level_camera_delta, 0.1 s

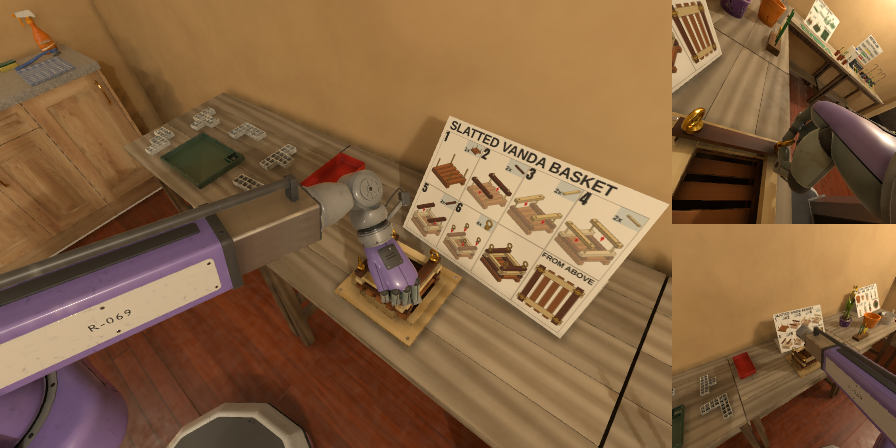R 47 606 358, 1 100 1, 44 0 -90, 0, tips 17 38 104, 19 56 102, 7 36 84, -8 30 76, -18 32 68. Base. Camera 1485, -10 73 68, 99 14 0

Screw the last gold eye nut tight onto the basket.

R500501498499467501507t501490500i498514504m500501502r500501501l500501501 B500500500
